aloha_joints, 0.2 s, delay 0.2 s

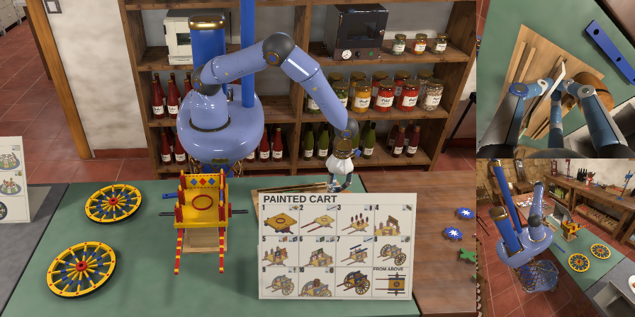R joints -50 53 16 92 -22 38 71, 304 445 60, 0 0 -100, 99 10 0, 2, tips 0 -13 146, 5 4 146, -6 4 146. Torso joints 595. Base. Camera 1283 94 937, -80 1 -60, 2 100 -2
[-0.866, 0.934, 0.285, 1.607, -0.379, 0.655, 1.243, 0.01, 0.000, -0.013, 0.146, 0.005, 0.004, 0.146, -0.006, 0.004, 0.146, 0.595, 0.000, 0.000, 0.000]

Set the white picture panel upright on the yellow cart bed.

[-0.852, 0.876, 0.302, 1.620, -0.360, 0.699, 1.228, 0.03, 0.000, 0.003, 0.138, -0.011, -0.007, 0.133, 0.012, -0.007, 0.132, 0.595, 0.000, 0.000, 0.000]
